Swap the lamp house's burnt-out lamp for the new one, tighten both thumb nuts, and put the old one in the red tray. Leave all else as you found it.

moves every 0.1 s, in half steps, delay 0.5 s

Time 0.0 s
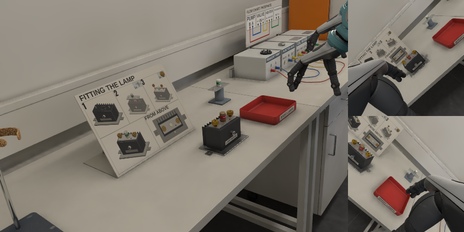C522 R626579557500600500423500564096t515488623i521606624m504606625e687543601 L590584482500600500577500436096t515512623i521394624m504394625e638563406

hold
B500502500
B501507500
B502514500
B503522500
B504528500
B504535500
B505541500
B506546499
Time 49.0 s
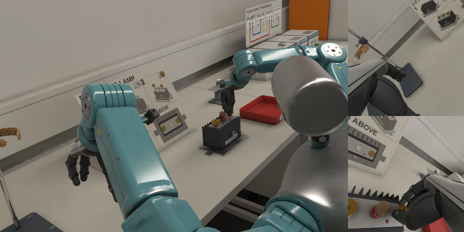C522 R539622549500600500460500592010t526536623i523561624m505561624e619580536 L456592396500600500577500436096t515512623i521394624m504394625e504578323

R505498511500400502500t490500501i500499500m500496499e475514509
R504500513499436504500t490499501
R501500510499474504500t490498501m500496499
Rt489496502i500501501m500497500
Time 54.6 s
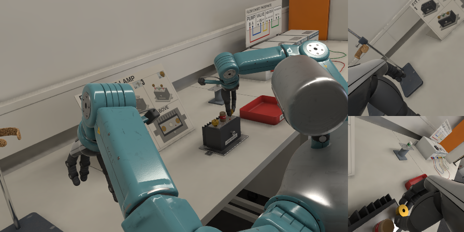C522 R539622549500600499539501592021t515529624i524565625m506565625e602575531 L456592396500600500577500436096t515512623i521394624m504394625e504577323

R499498504500384502500t493522492i498490497m500494498e596552524
R500498502500384502500t488514495i499493498m501499500
R502498502502386500500t485508497i500497499m501499500
R505498505502388502500t487503499i500499500m501499500e545548512
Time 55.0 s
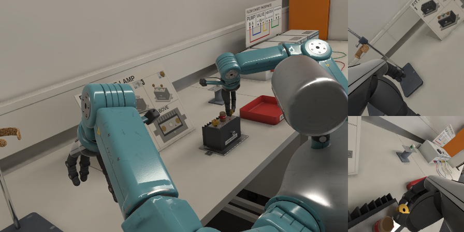C522 R539622549500600500515500599014t521533623i524562624m505561623e608576532 L456592395500600500577500436096t515512623i521394624m504394625e504578323

R507498507500390502500t488499501i500502501m500499500
R507498511500392502500t491497501i500503501m500499499
R503500510500398502500t495500500m500499499
R499500506502462502500t501503499i500498500m500499500e492504503
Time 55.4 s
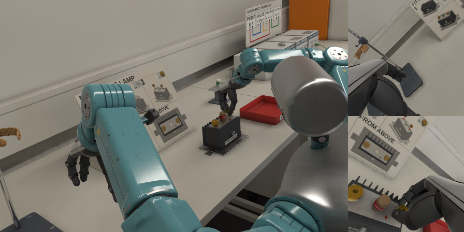C522 R538622549501600499437501578011t525535623i523561624m506562624e626586538 L456592395500600500577500436096t515512623i521394624m504394625e504578323

R500498502502544502500t505504499i500496499m500500501
R502498500502592502500t503503499i500498499m500502500
R500500500500604502500t503502499i499499499m500502500e508468487
R498500500500608500500t501500499i499500499m500503500
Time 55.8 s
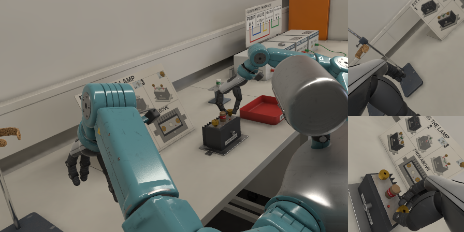C522 R539622549501600499400501509018t519531624i524563625m506565626e631594540 L456592395500600500577500436096t515512623i521394624m504394625e504578323

R498500498500610500500t501502499i499499499m500501500
R498500500500612502500t501502499
R498500500500612500500e422446480
R498500500500612500500
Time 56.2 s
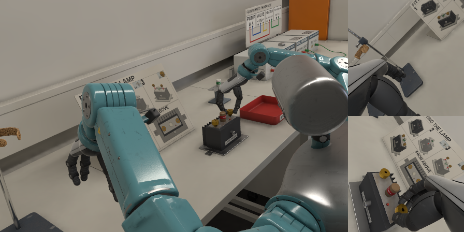C522 R539622549501600500403501523019t521531624i525565625m506565626e632593540 L456592396500600500577500436096t515512623i521394624m504394625e504577323

R496500499502612500500t497501500i500503501m500499500e403456470
R498500500500612498500t493499501
R500500500500610498500t496520494i499492498m500489496e403482468
R498502500500554500500t501539482i498481493m499481491
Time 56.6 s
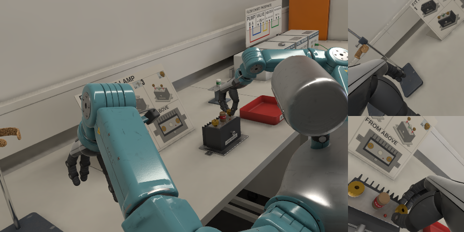C522 R539622549500600499449501586021t522530624i524565624m506567625e624584537 L456592396500600500577500436096t515512623i521394624m504394625e504578323

R500500502500466500500t505545474i497478491m499480489e528494504
R502500502500406500500t505538480i498483493m499483491
R502500502500388500500t504535483i498484494m499483492
R501500504500386500500t503530486i498486495m499486494
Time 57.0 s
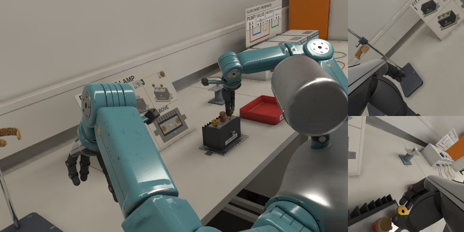C522 R539621549500600500529500596024t519528624i524566625m506566625e604575531 L456592395500600500577500436096t515512623i521394624m504394625e504578323

R501498504500386502500t501523491i497490497m500489496
R501498504500386502500t500517495i498494499m501493498
R501500504500386500500t499512496i498496499m501495498
R501500504500386500500t499508498i499497499m501496499e555548511
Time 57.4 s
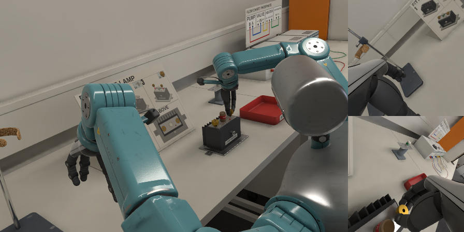C522 R539622549500600500523500597015t517532623i524562624m507563624e606574531 L456592395500600500577500436096t515512623i521394624m504394625e504577323

R501500504500390502500t499506498i499498499m500498499
R499500504499392504500
R500500502500392502500t499509497i499496499m500495498
R500500502499410504500t500516495i499493498m500492497
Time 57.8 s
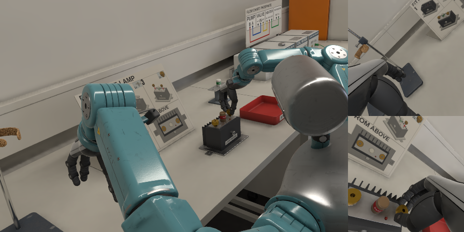C522 R539621549501600500444500583016t518532624i524563625m506563625e625584537 L456592395500600500577500436096t515512623i521394624m504394625e504578323

R498500502499452504500t501522492i498489497m499489496
Rt501522492
hold
Rt500520493i498491497m500491496
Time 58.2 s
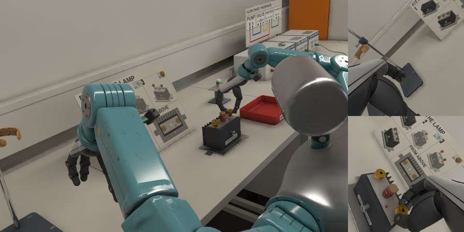C522 R539621549501600500401501517018t517531624i524564625m506564625e631593540 L456592396500600500577500436096t515512623i521394624m504394625e504578323

Rt500517495i499492498m500493497
Rt500515496i499493498m501494498
R500498502t500514496i499494498
R500496502t500513496m500495498
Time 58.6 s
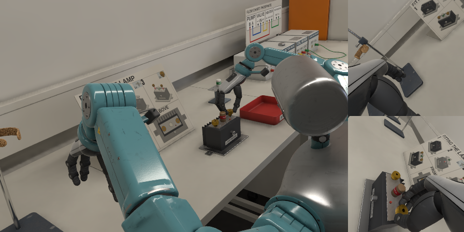C522 R539621549500600500403500477016t517532624i524563625m506562624e627596541 L456592396500600500577500436096t515512623i521394624m504394625e504578323

R500494502i499495498
R500490500t500512496
R500486500
R500482500t500511497e499486496
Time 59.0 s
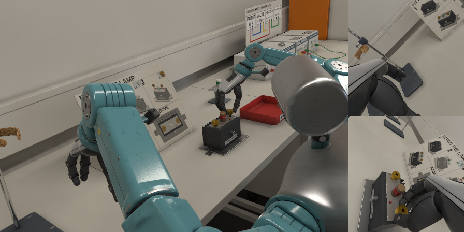C522 R539621549500600500403500477016t517531624i524563625m506562625e627596541 L456592396500600500577500436096t515512623i521394624m504394625e504578323

R500482500i499495499
R500486500
R498492500
hold
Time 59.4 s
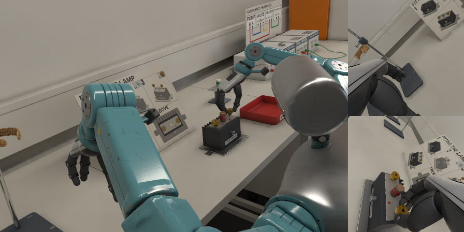C522 R539620550500600500403500477017t517531624i524564625m506563625e627595541 L456592396500600500577500436096t515512623i521394624m504394625e504578323

hold
hold
R509488505500506500500
R521480511500512500500t500510497m500495498
